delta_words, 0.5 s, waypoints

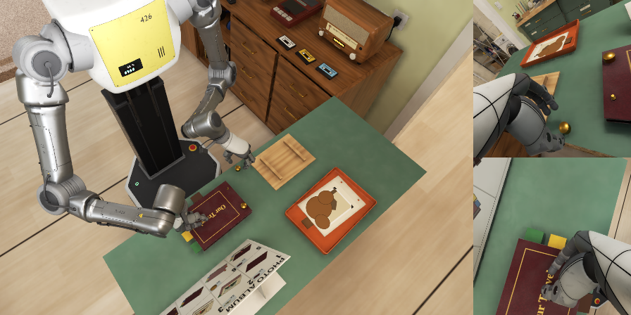R -107 1052 339, 67 70 24, -66 71 -24, 10, tips 16 32 134, 16 69 136, 6 47 80, -11 44 71. L 19 1056 572, 0 100 0, -97 0 23, 42, tips 14 -22 134, 26 -80 136, 7 -79 135, -11 -44 71. Base. Camera 1108, 1 87 49, 100 -1 0

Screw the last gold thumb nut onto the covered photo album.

R down 6 away 1 tipaway 0 open 12t500501500i497523501m500500500r500500500 L right 1 down 36 away 1 tipaway 0 close 4t501498500i500502499m500502500r500500500 B500500500
